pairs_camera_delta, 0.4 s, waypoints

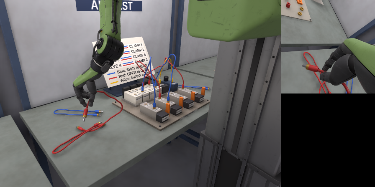R -193 33 703, 5 88 48, -100 1 7, 0, tips 20 38 125, 22 57 127, 6 33 91, -10 39 106. Base. Camera 1361, 0 -92 -39

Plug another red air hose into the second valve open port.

position x=+2 y=-1 z=+2 rotation rx=+0.0 ry=+0.0 rz=+0.0 thumb thumb_x=+0 thumb_y=+3 thumb_z=-1 index index_x=+0 index_y=-3 index_z=-1 middle middle_x=+0 middle_y=+0 middle_z=+0 ring ring_x=+0 ring_y=-2 ring_z=-2 | base forward=+0 left=+0 turn_left=-11.9
